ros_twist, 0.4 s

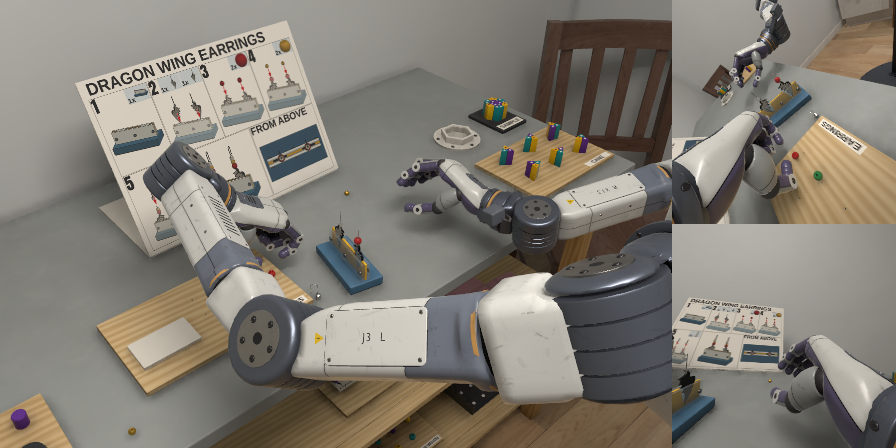R 614 34 70, 63 57 -52, 71 -18 68, 30, tips 15 25 124, 21 69 125, 4 69 125, -12 70 122, -27 72 109. L 603 300 32, -1 -8 -100, 11 99 -8, 14, tips 17 -26 106, 17 -67 108, 7 -44 74, -10 -40 66, -21 -39 59. Base. Camera -148 599 715, 70 -39 -60, -48 -88 0

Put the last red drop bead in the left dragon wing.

right_twist: {linear: {x: 0.000, y: 0.000, z: 0.000}, angular: {x: 0.00, y: 0.00, z: 0.00}}
right_gripper: {position: 0.030}
right_thumb: {thumb_x: 0.000, thumb_y: 0.000, thumb_z: 0.000}
right_index: {index_x: 0.000, index_y: 0.000, index_z: 0.000}
right_middle: {middle_x: 0.000, middle_y: 0.000, middle_z: 0.000}
right_ring: {ring_x: 0.000, ring_y: 0.000, ring_z: 0.000}
right_little: {little_x: 0.000, little_y: 0.000, little_z: 0.000}
left_twist: {linear: {x: -0.003, y: 0.003, z: -0.010}, angular: {x: 0.00, y: 0.00, z: 0.00}}
left_gripper: {position: 0.008}
left_thumb: {thumb_x: 0.003, thumb_y: -0.012, thumb_z: 0.000}
left_index: {index_x: 0.005, index_y: 0.014, index_z: 0.000}
left_middle: {middle_x: 0.000, middle_y: 0.000, middle_z: 0.000}
left_ring: {ring_x: 0.000, ring_y: 0.000, ring_z: 0.000}
left_little: {little_x: 0.000, little_y: 0.000, little_z: 0.000}
cmd_vel: {linear: {x: 0.000, y: 0.000}, angular: {z: 0.000}}
